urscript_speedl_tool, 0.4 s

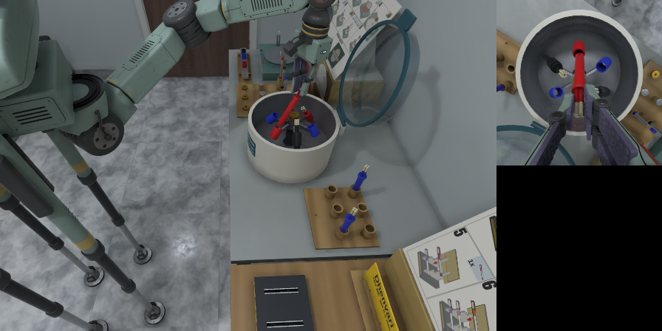R 153 475 680, -6 100 -4, -57 0 82, 12. Base. Camera 732, 1 77 64, 100 -1 0

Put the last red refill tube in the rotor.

speedl(in_tool([0.026, -0.001, 0.050, 0.04, -0.05, -0.02]), a=5)
rq_move(238)
set_base([0.000, 0.000, 0.000])
